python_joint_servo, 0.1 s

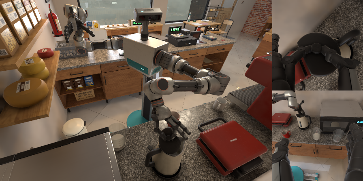R joints 83 31 -25 115 100 -84 101, 525 -82 587, 25 87 -42, 96 -27 2, 126, tips 0 -75 145, 23 74 147, 0 74 147, -23 74 147. L joints 116 78 -104 109 -127 105 -50, 503 593 285, 23 67 -71, 40 -72 -56, 14, tips 0 16 145, 23 -85 142, 0 -16 146, -23 -89 140. Torso joints 740. Base. Camera 841 725 824, -54 -56 -63, -72 69 1
right.servo_j([1.447, 0.549, -0.431, 2.010, 1.739, -1.458, 1.758])
right.gripper.move(0.126)
right.move_thumb(0.000, -0.075, 0.145)
right.move_index(0.023, 0.074, 0.147)
right.move_middle(0.000, 0.074, 0.147)
right.move_ring(-0.023, 0.074, 0.147)
left.servo_j([2.030, 1.356, -1.821, 1.894, -2.216, 1.831, -0.874])
left.gripper.move(0.014)
left.move_thumb(0.000, 0.016, 0.145)
left.move_index(0.023, -0.085, 0.142)
left.move_middle(0.000, -0.016, 0.146)
left.move_ring(-0.023, -0.089, 0.140)
torso.move(0.740)
base.move(0.000, 0.000, 0.000)

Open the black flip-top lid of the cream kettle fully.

right.servo_j([1.448, 0.549, -0.430, 2.008, 1.741, -1.459, 1.757])
left.servo_j([2.054, 1.234, -1.891, 1.793, -2.193, 1.904, -0.942])
left.gripper.move(0.000)
left.move_thumb(0.000, 0.004, 0.140)
left.move_index(0.023, -0.081, 0.144)
left.move_middle(0.000, 0.001, 0.139)
left.move_ring(-0.023, -0.085, 0.142)
